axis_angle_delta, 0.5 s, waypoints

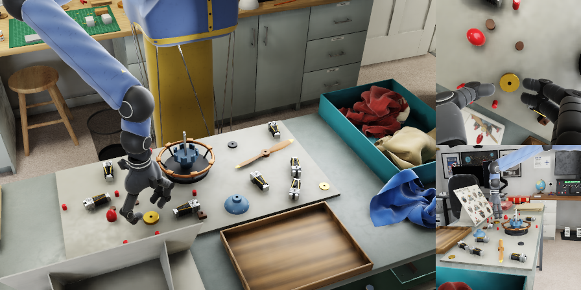R 872 -389 50, -1 2 -100, -50 87 2, 47, tips 0 -36 159, 15 34 160, -15 34 160. Base. Camera 1808 -509 1014, -74 26 -62, 35 94 -1

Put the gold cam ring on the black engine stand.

position: 0.0 0.3 -3.5; gripper: 4.8; thumb: 0.0 0.0 0.0; index: 0.0 0.0 0.0; middle: 0.0 0.0 0.0
base: 0.0 0.0 0.0
